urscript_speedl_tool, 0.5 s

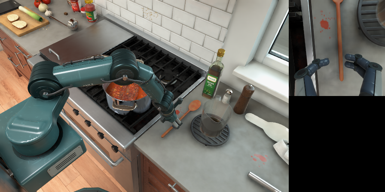R 120 864 622, 23 95 23, 72 0 -70, 31, tips 0 -23 109, 10 23 110, -10 23 110. Camera 900, 0 74 67, 100 0 0

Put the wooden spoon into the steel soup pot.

speedl(in_tool([0.044, 0.015, 0.082, 0.02, 0.02, -0.01]), a=5)
rq_move(179)
set_thumb([0.000, 0.000, 0.000])
set_index([0.000, 0.000, 0.000])
set_middle([0.000, 0.000, 0.000])
